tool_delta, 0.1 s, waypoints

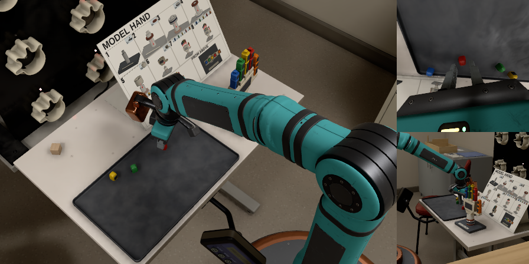R -111 1042 723, -16 98 6, -34 0 -94, 28. Camera 1089, -1 81 58, 100 1 0

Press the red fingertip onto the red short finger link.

R503500518500500500500
